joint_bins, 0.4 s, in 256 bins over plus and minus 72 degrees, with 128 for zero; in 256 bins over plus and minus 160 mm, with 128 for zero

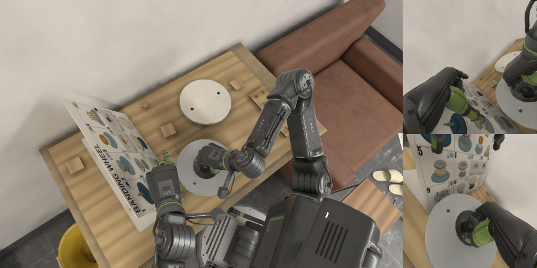R joints 130 43 -98 133 88 -88 95, 370 -124 112, 0 0 -100, 99 -10 0, 14, tips 15 27 124, 15 68 125, 7 44 64, -9 40 57, -21 40 52. L joints 115 36 -79 110 85 -53 38, 452 -24 238, 28 -33 -90, -59 68 -43, 71, tips 15 12 123, 15 -104 124, 6 -43 74, -10 -40 67, -21 -39 60. Torso joints 255. Base. Camera 339 115 904, 11 -40 -91, -90 -44 8

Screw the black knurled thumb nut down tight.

129 125 127 127 129 126 135 47 127 118 130 127 140 131 128 128 129 128 128 128 128 128 129 128 128 128 128 128 128 128 188 128 128 128 128 128 128 128 128 128 128 128 128 128 128 128 128 128 128 128
